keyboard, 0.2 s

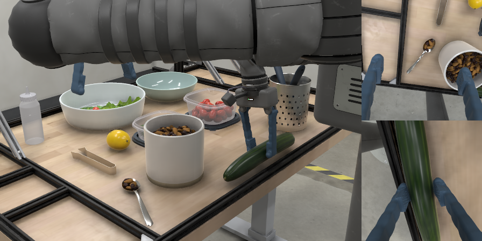R 200 503 1037, 13 98 -12, -72 17 67, 40. L -166 279 920, 0 100 0, 69 0 73, 124. Camera 549, -1 38 93, 100 1 0

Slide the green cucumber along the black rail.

R> d9 f5 w8 x10
